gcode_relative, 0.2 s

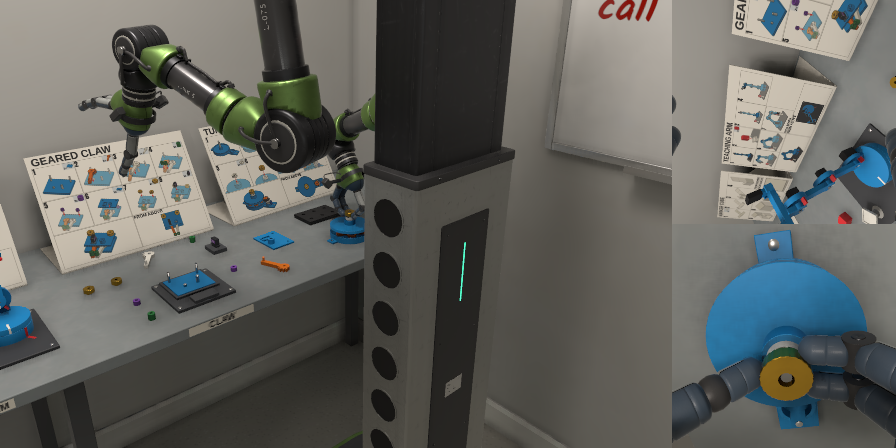R 408 -264 57, 0 0 -100, 100 -6 0, 19, tips 0 -19 129, 12 16 130, -12 18 130. L 464 341 382, 80 21 -56, -54 -14 -83, 126, tips 0 75 145, 12 -74 147, -12 -74 147. Base. Camera -733 751 692, 70 -59 -39, -65 -76 -1

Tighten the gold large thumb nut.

T1 G91 G1 X0.0 Y-0.4 Z-0.1 A-0.1 B0.0 C-5.7 S4.5
